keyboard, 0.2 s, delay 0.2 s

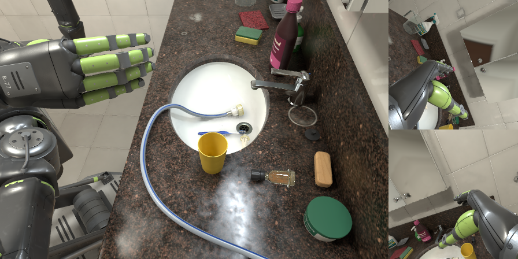R -122 202 302, 55 35 76, 83 -33 -44, 96, tips 15 -12 123, 21 106 124, 4 106 125, -13 107 122, -28 104 102. L -247 246 796, 71 -17 -69, -71 -19 -68, 96, tips 15 12 123, 21 -106 124, 4 -106 125, -13 -107 122, -28 -104 102. Camera 1463, -4 79 61, 100 5 0

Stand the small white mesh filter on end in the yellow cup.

R> x25 index -1 0 0 middle 2 -19 -31 ring 3 -25 -46 little 5 -44 -36
